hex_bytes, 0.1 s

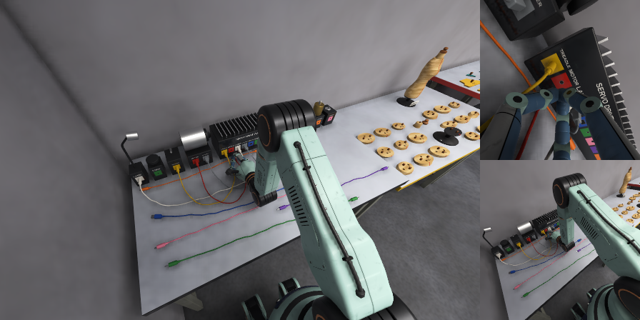R -22 632 586, -44 13 89, 71 -55 44, 0, tips 0 -8 144, 2 0 147, -3 7 145. Base. Camera 681, 0 75 67, 100 0 0

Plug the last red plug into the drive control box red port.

808812811800800800FFF8007EC8068008008007E480780A800800800
